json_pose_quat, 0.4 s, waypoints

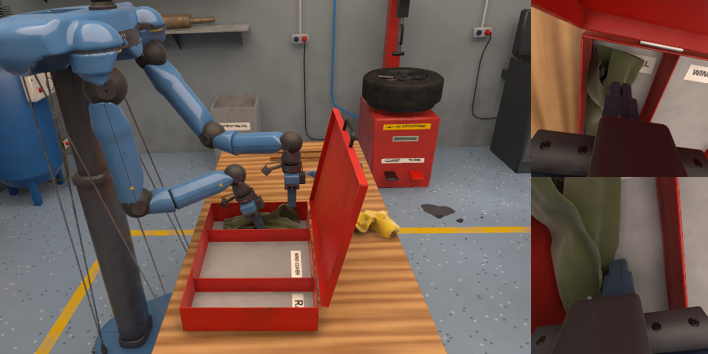R 466 -83 23, 35 0 -94, 0 -100 0, 0. L 576 -62 108, 0 -5 -100, 0 -100 5, 1. Base. Camera 547 -1280 834, -4 89 -45, 100 3 -4
{"right": {"position": [0.466, -0.083, 0.023], "rotation": [0.000, -0.984, 0.002, -0.176], "gripper": 0.000}, "left": {"position": [0.576, -0.062, 0.108], "rotation": [0.027, 1.000, -0.002, -0.001], "gripper": 0.001}, "base": [0.000, 0.000, 0.000]}

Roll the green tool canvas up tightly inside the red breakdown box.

{"right": {"position": [0.465, -0.082, 0.023], "rotation": [0.001, -0.985, 0.001, -0.175]}, "left": {"gripper": 0.000}}
